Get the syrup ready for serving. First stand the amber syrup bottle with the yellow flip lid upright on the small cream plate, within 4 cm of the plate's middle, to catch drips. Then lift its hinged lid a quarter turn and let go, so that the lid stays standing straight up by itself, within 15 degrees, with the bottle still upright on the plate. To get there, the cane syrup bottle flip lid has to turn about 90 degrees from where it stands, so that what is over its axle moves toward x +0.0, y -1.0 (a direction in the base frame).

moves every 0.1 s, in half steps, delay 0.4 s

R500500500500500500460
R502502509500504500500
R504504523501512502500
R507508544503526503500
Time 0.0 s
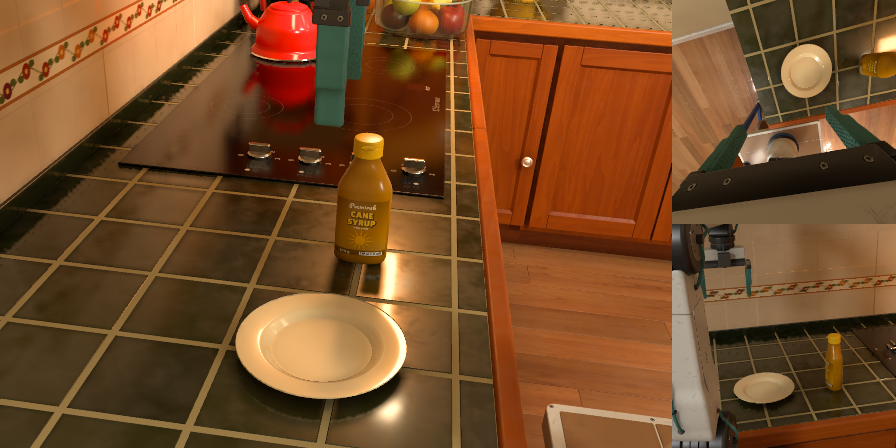C528 R503547394500600500513500599110

R510512569505538503500
R512516586507546505500
R513518593507552505500
R512520596507554505500
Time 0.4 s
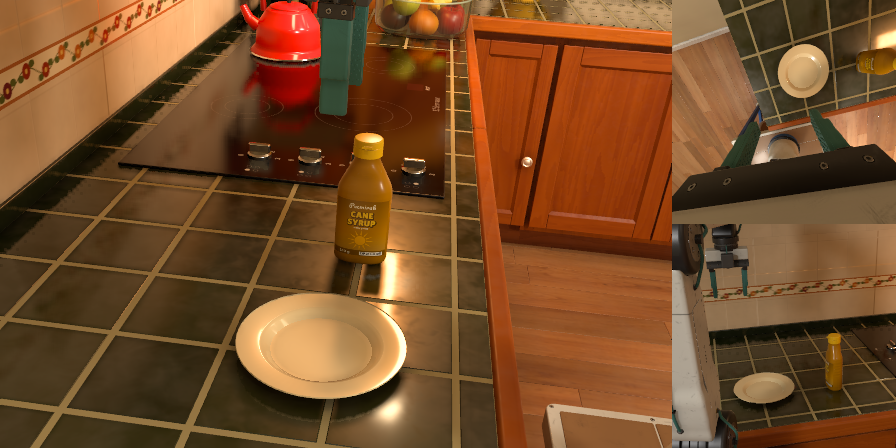C528 R504548399499600501524499597070

R514522597510554505500
R515524596510556505500
R514526597510556505500
R512528596508554506500
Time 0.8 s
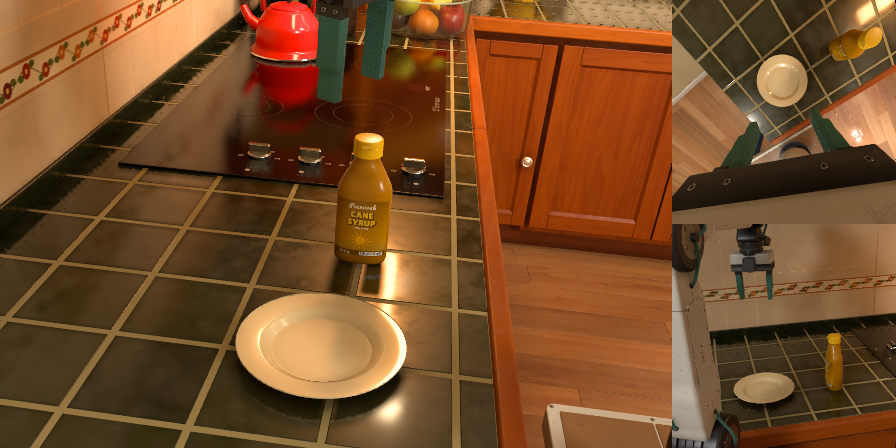C528 R507552419497600506558497581070

R514532594508554506500
R515536593510554505500
R514542592508554503500
R512548583507554505500
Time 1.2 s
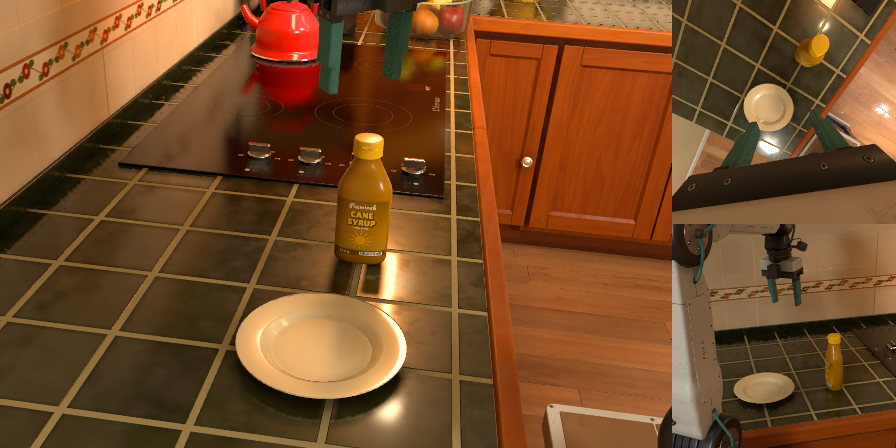C528 R510558441497599513587496550070

R512554572508550506500
R510548550508540503500
R504538529506528500500
R501522513504514502500
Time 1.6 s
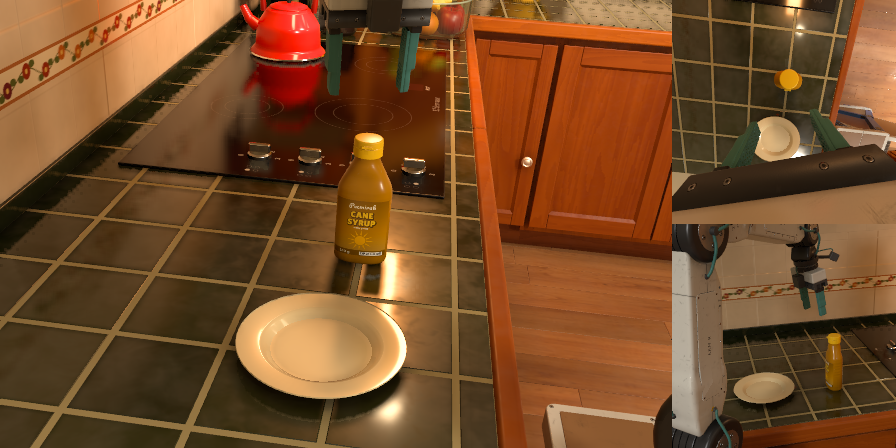C528 R513568460500598518599498510070

R501508504501504502500
R500500500
hold
hold
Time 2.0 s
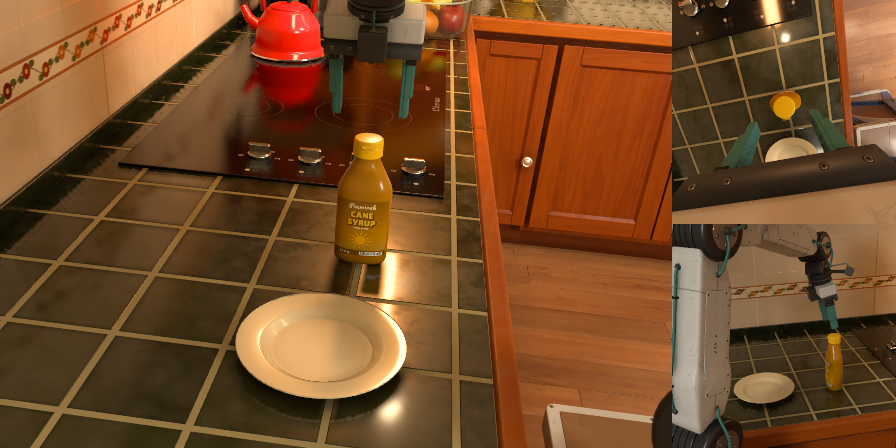C528 R514576468503598522599500488070

hold
R500516503
R501532507500502500486
R504546510
R504550510
R501542510
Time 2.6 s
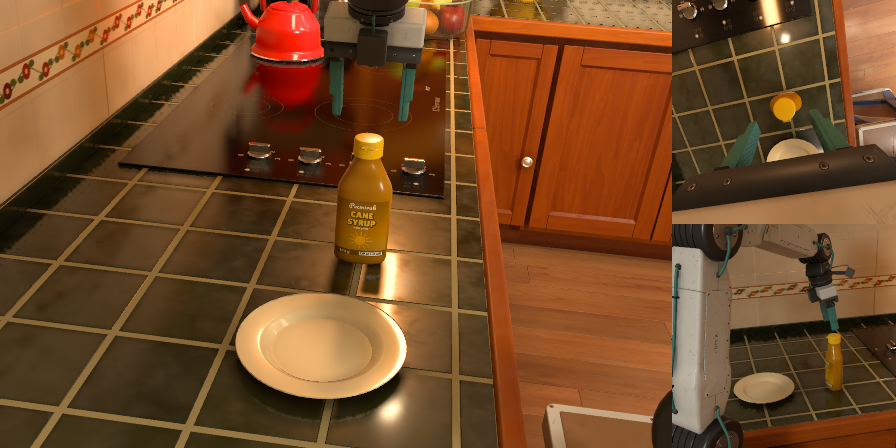C528 R514576468503598522599500488070

R501530507
R501516504
hold
hold
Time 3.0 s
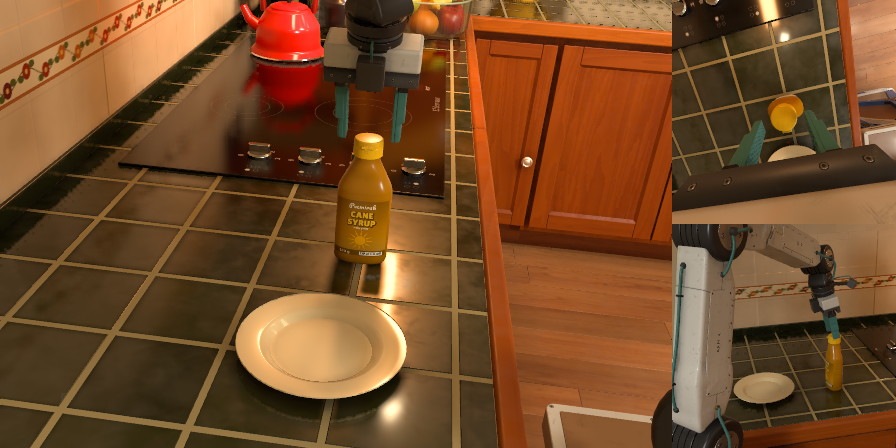C528 R515586470503598522599500487056

R500500500500500500460
R500500500500500500460
R500500500500500500460
R500498500500500500460
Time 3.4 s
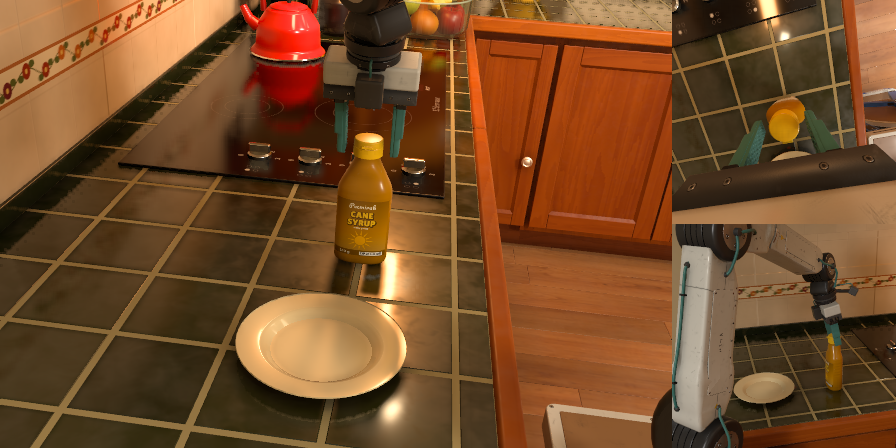C528 R515589471503598522599500487056

hold
hold
hold
hold
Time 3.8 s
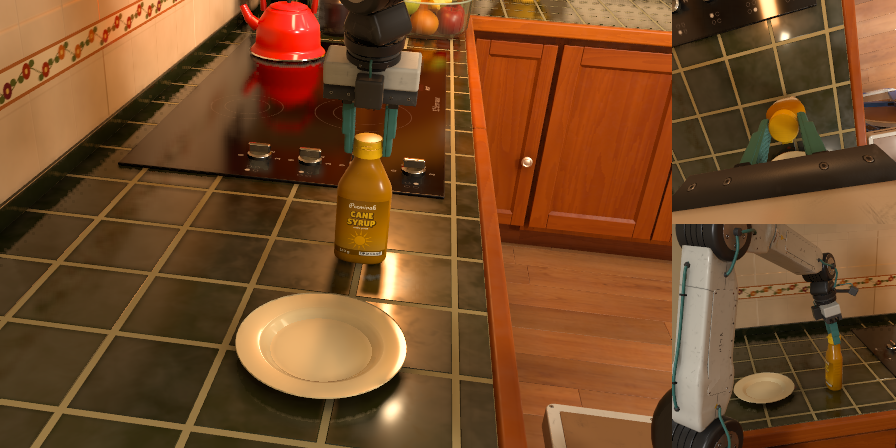C528 R515590471503598522599500487037

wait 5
R500484497
R499468493500502500500
R493452471501508502500
R488446447501512502500
R482454420500516500500
R476472404499522498500
R474484395500524500500
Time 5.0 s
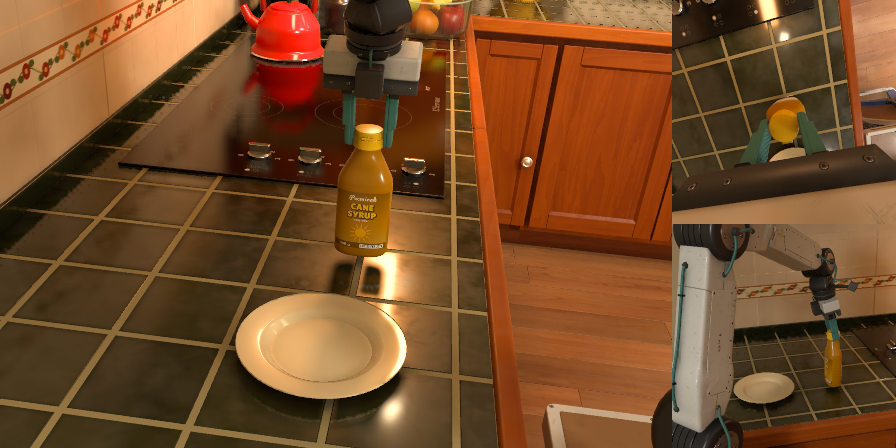C528 R514584468503598522599500484037

R477490392500524500500
R477496392500524500500
R477502395500524500500
R478510402500522500500
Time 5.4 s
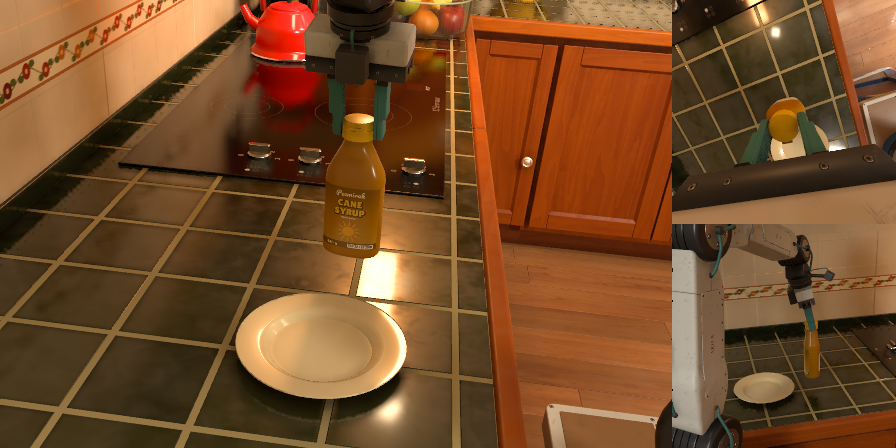C528 R509577448507597521595500469037

R478514418498520501500
R485520444498514501500
R492522470500508500500
R497514487
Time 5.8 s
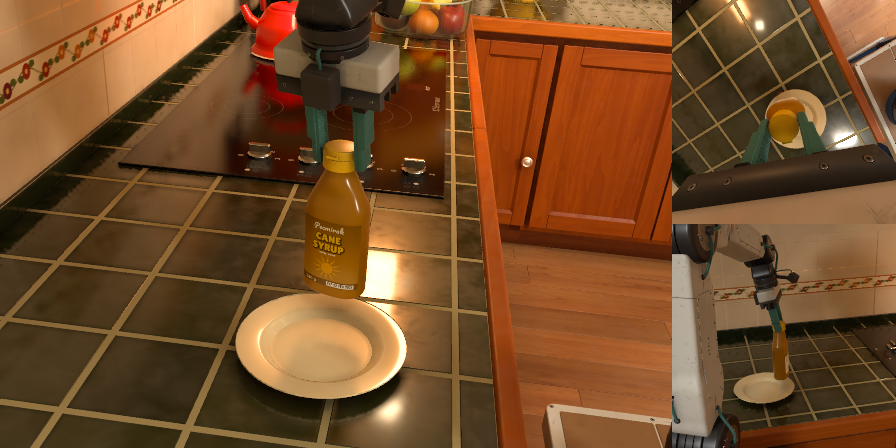C528 R504577425511597520588500453037

hold
hold
hold
R502510499
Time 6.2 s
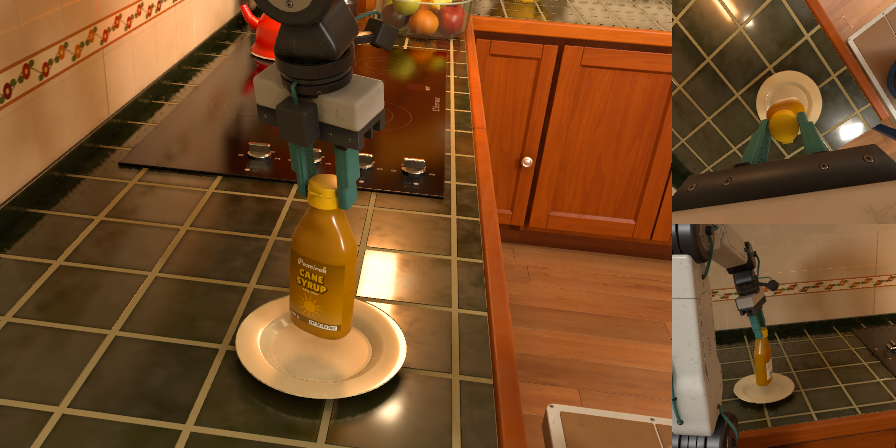C528 R502582417512597519585500447037

R502522499
R499522498
R499518498
R500516500
R500516500500500500525
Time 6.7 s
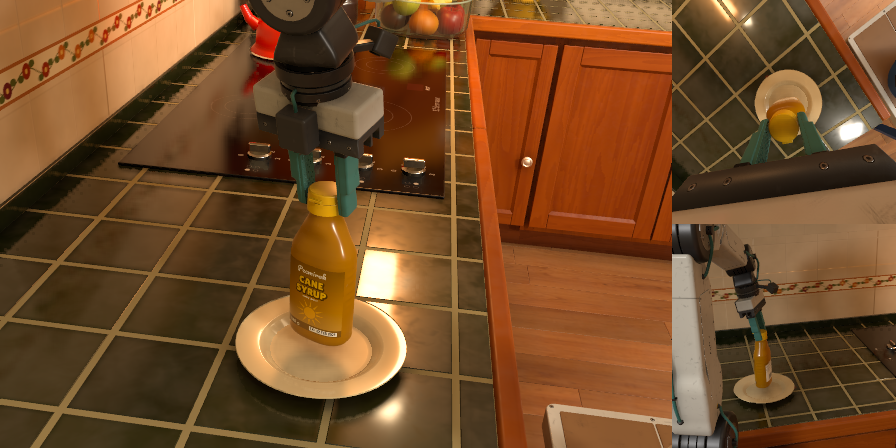C528 R502584417512597519585500447037

hold
R500504500
hold
hold
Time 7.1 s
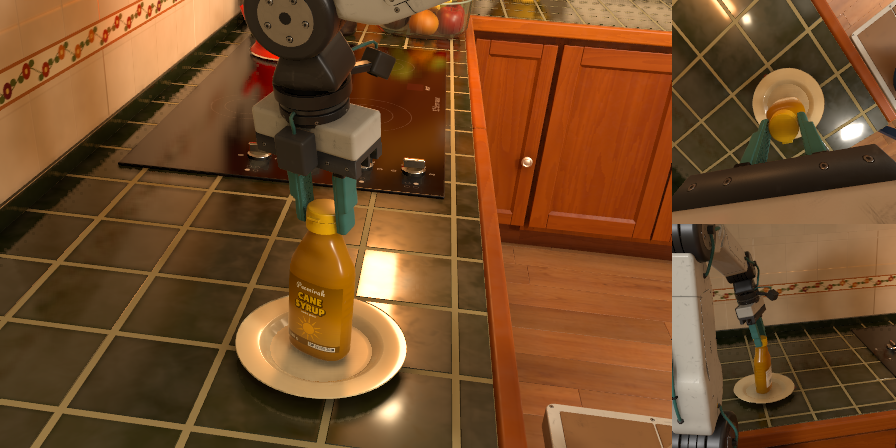C528 R502588417512597519585500447037

R502500499
hold
hold
hold
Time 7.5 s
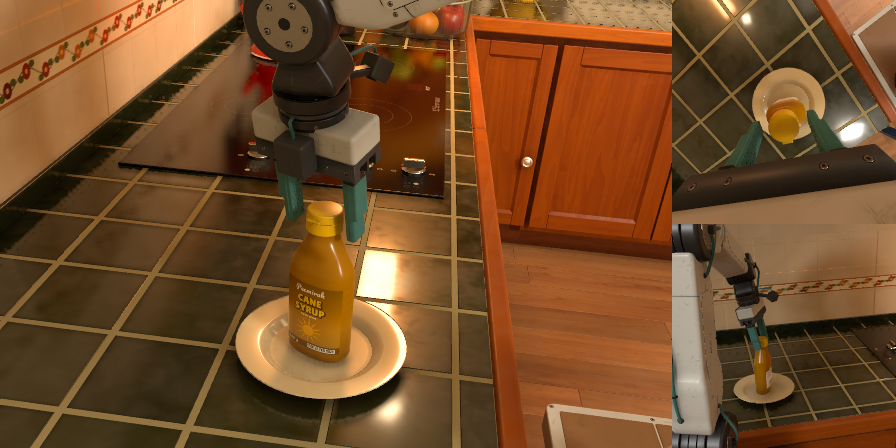C528 R502589417512597519585500447062

hold
hold
R500502500
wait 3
R500498500497484497500
R500496500495468494500
R500494500494448490500
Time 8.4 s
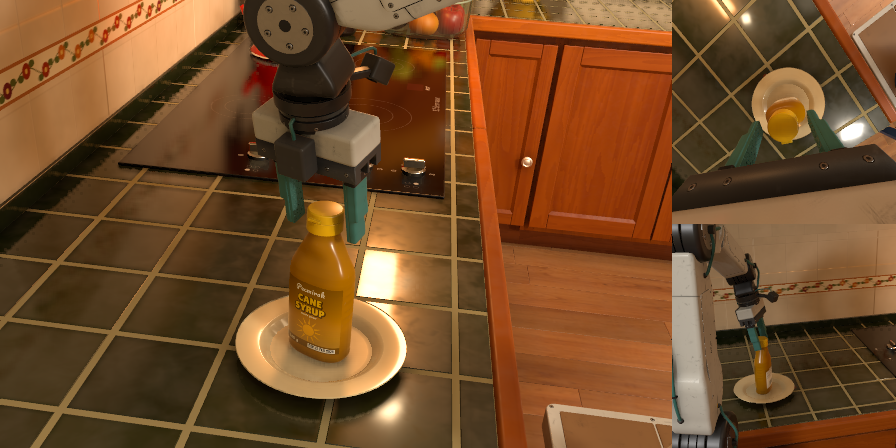C528 R502589417512597519585500447062

R500492500492428485500
R499492498490420485500
R499492498488418484500
R499492498491416484500
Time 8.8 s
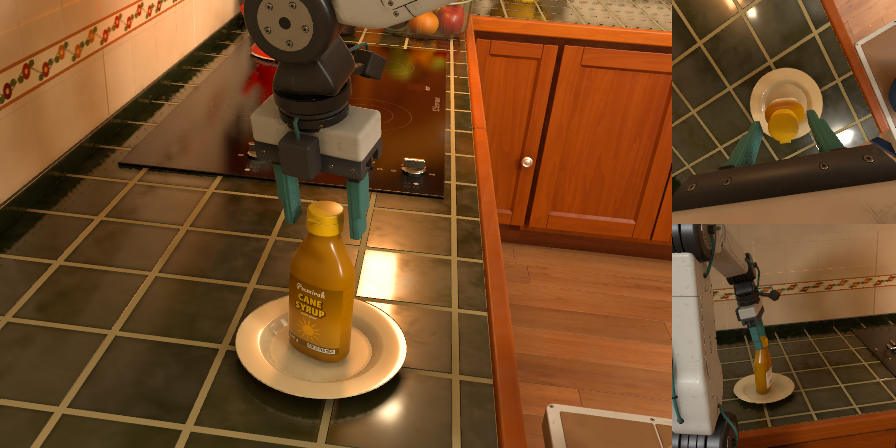C528 R502588417512597519595495469062

R499494498491416484500
R500496500490420485500
R500498500490424485500
R500498500492440488500
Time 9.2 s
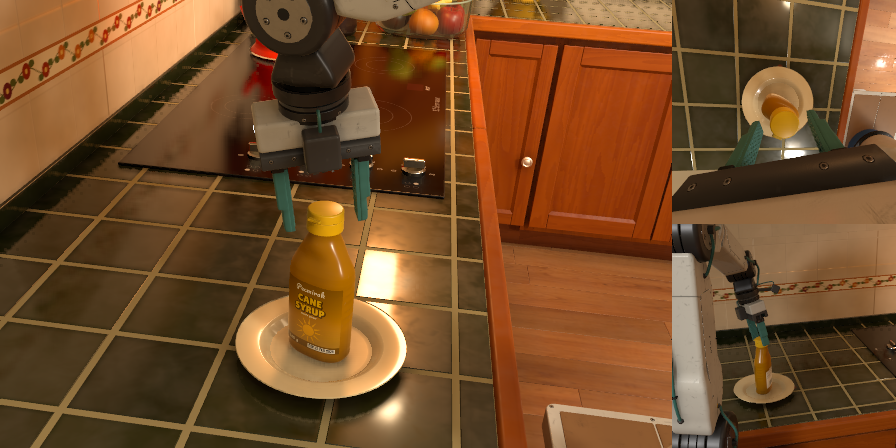C528 R502587417512597519593483531062

R500500500495460491500
R500500500498480494500
hold
hold
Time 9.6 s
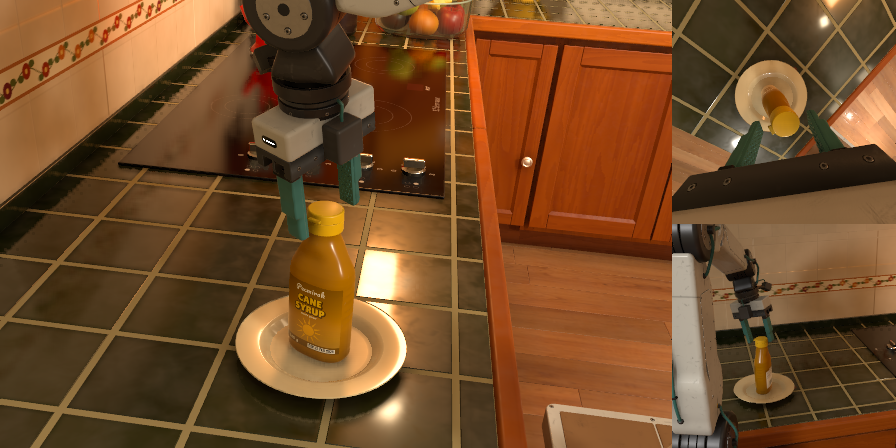C528 R502586417512598519560478577062

hold
R502500499500500500460
R502500499500500500460
R500500500500500500460
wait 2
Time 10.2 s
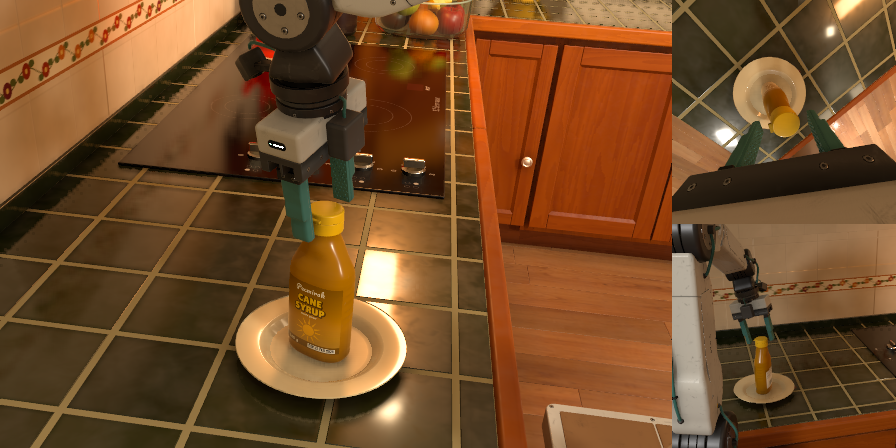C528 R502586417513597519553478582062

R500500500500500500460
hold
hold
R500502500
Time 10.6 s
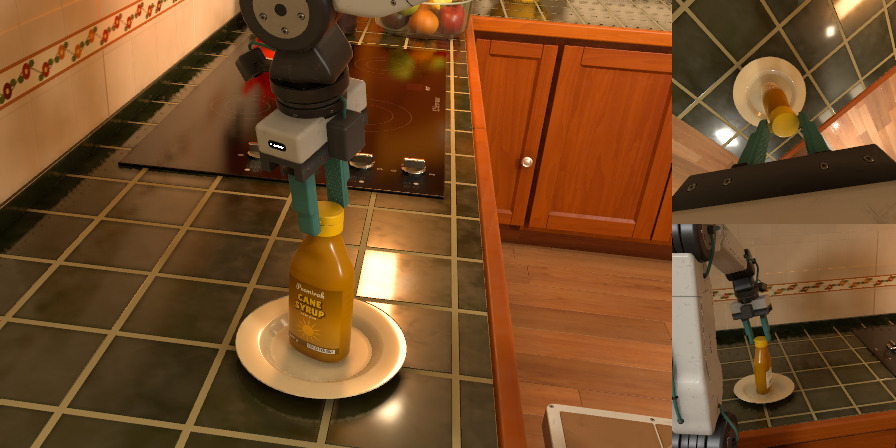C528 R502586417513597519553478582041

R500504500
R500506500497500503500
R500504500494500505500
R499504498487500509500
R500502497478500514500
R499500498472500519500
R500500500468500521500
R500500500468500521500
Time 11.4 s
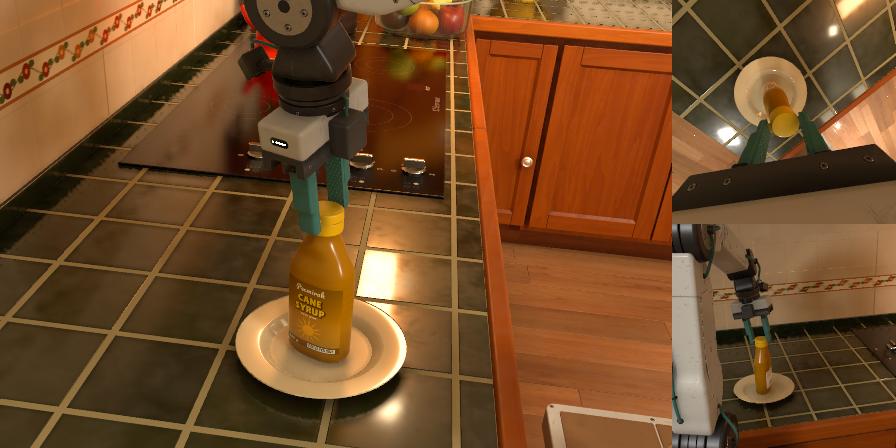C528 R502586417510598514553483583041

R500498500468500521500
R501498502468502521500
R501498502468502521500
R501498502468500521500
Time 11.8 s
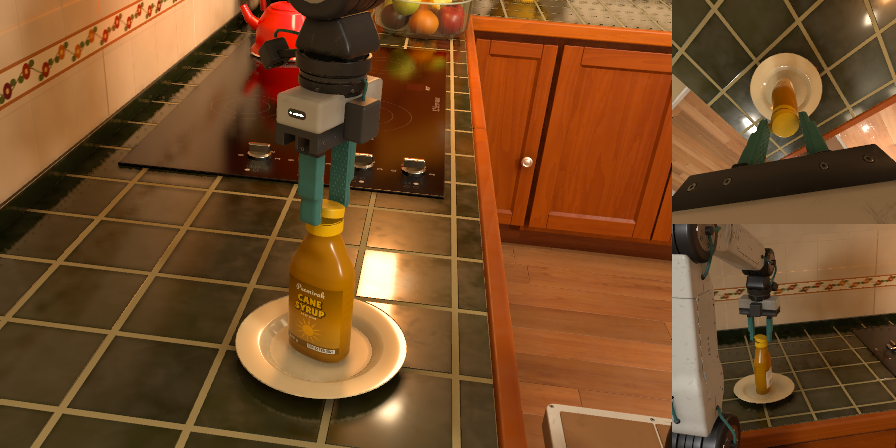C528 R502585417495600492553509584041

R501498502469500519500
R501498502468500518500
R503500503466500519500
R503500503468500521500
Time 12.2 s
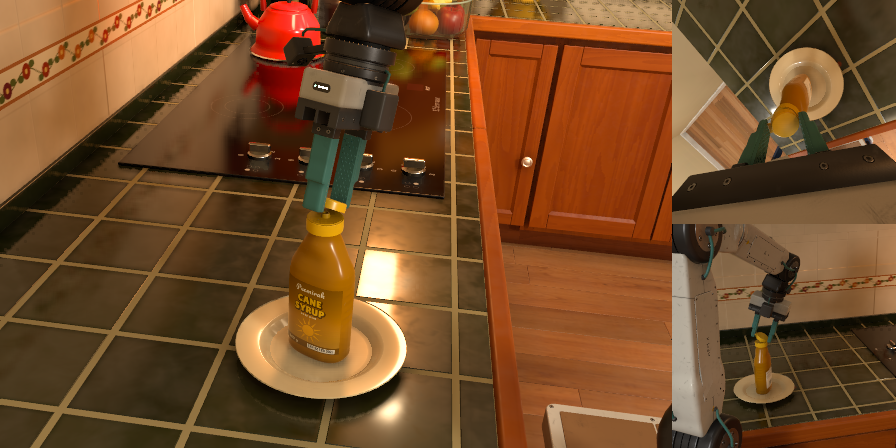C528 R502583417480593469550537578041

R503500503469500519500
R501500504469500519500
R504500505469500519500
R504500505469500519500
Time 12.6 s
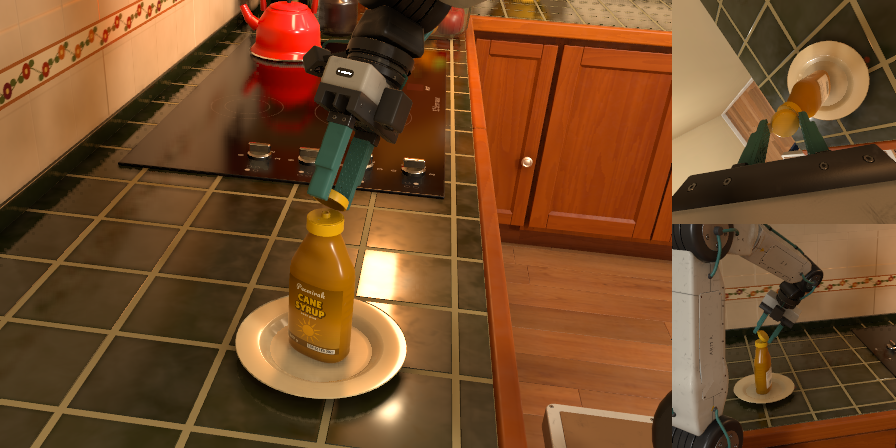C528 R502582418467579448542562567041

R503500503468500518500
R504502505469500516500
R504502505471500518500
R503502503469500516500
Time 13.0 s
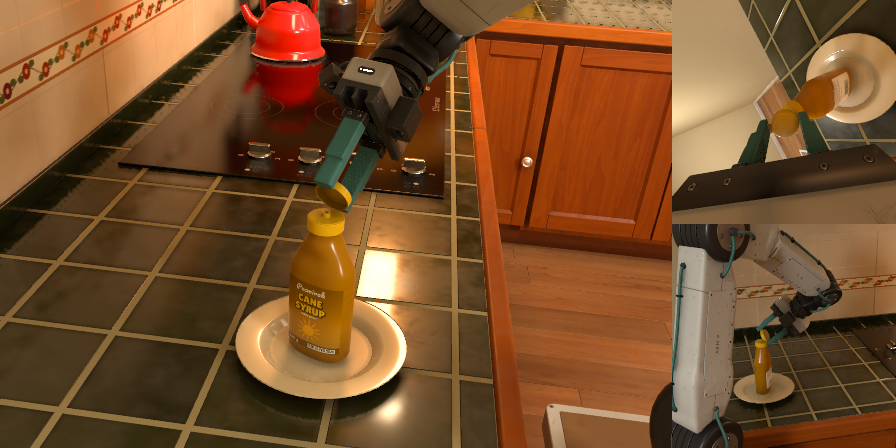C528 R503581419457558431531581549041

R504502505471500515500
R504502505477500513500
R503504503484500509500
R503504500490500504500
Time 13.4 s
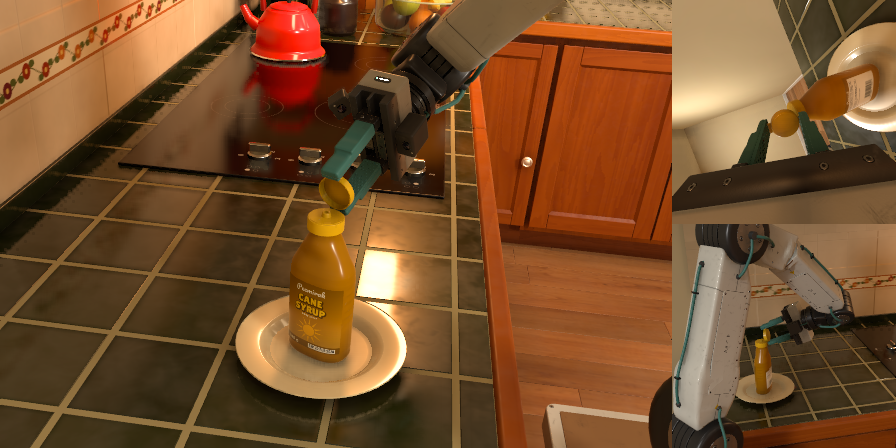C528 R504581420450534420518594528041

R502504499497500500500
hold
hold
hold
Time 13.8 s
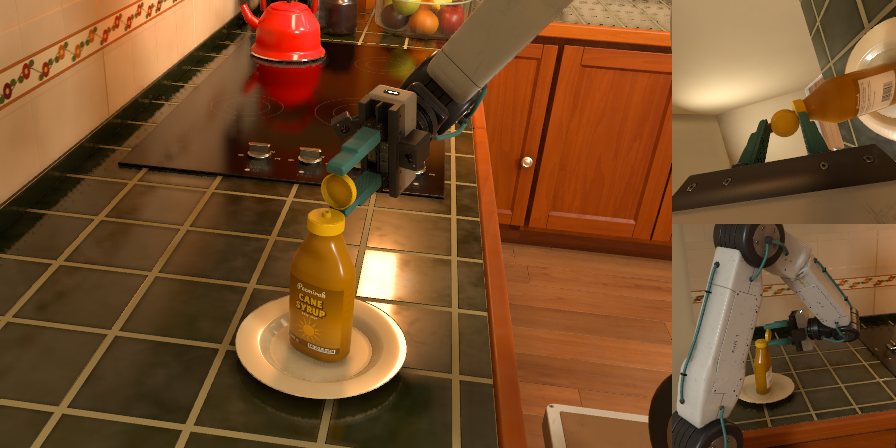C528 R504581421448518417510598515041

R500504500500500497514
R500504500500500497512
hold
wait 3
R504498505
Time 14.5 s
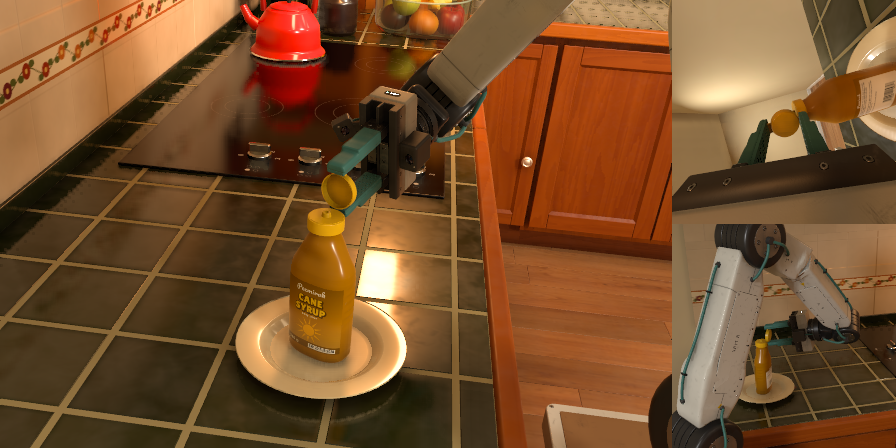C528 R504581421448518417510598515049

R510494515
R518490529503500497540
R527484543507500496540
R532470552515500492540
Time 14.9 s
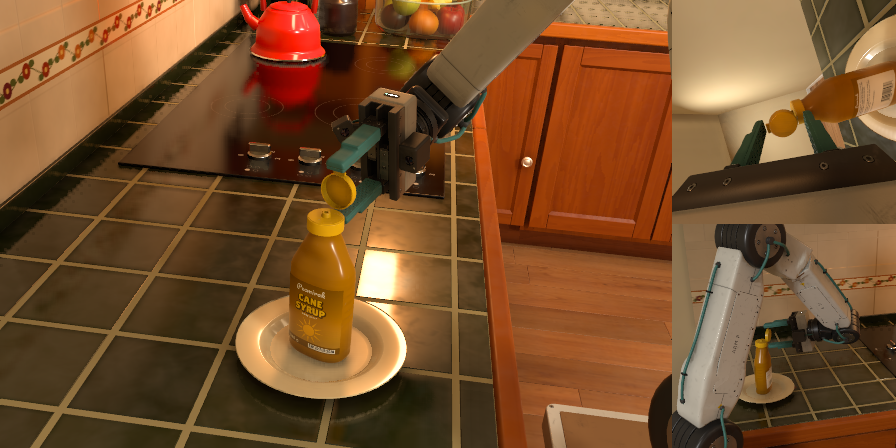C528 R505581421448519417511598515053

R534454550521500487540
R529440541524500484524
R519430531524500484500
R512436519519500488500
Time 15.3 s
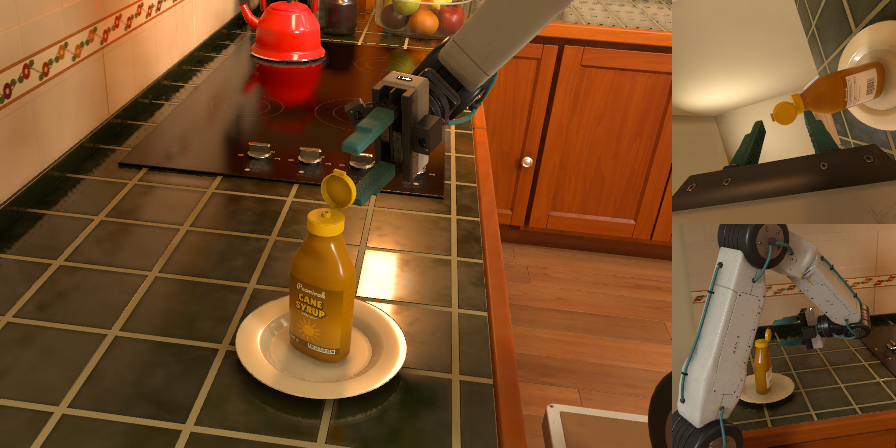C528 R510577430449525418514597521086

R506454510513500491500
R502474506509500495500
R501488502
hold
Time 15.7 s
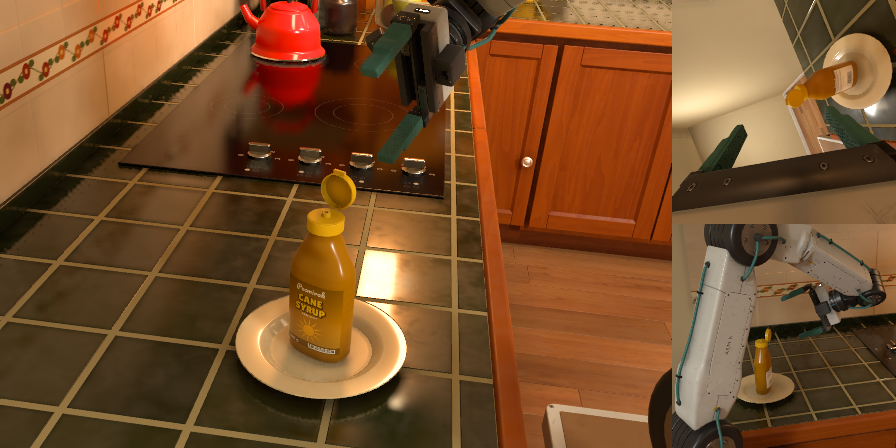C528 R515563437452544424524590537110

hold
hold
hold
hold
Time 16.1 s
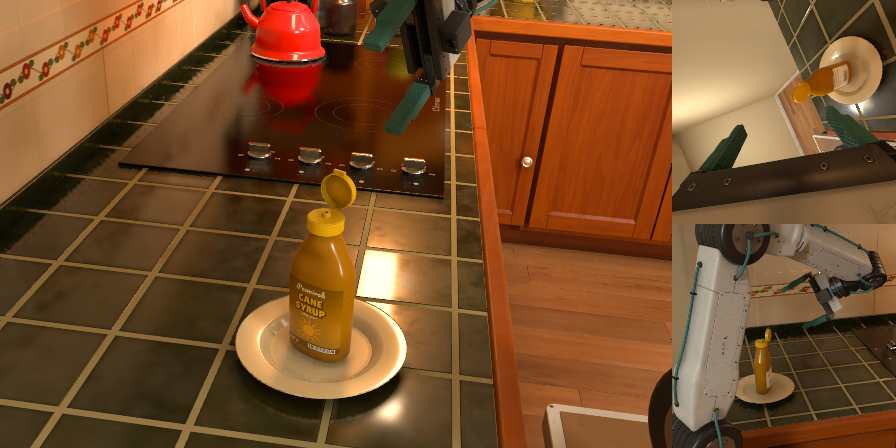C528 R515559438453549426527587541110

hold
hold
hold
hold
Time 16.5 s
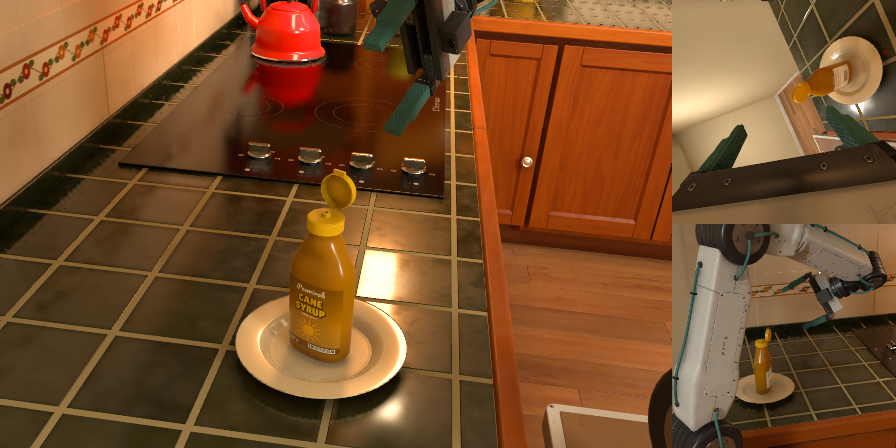C528 R515559438453548426526588540110

hold
hold
hold
hold
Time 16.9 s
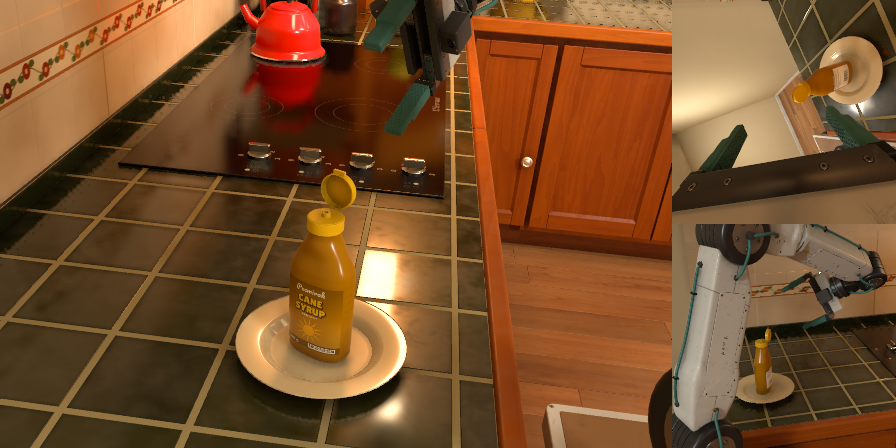C528 R515559438453548426526588540110

done
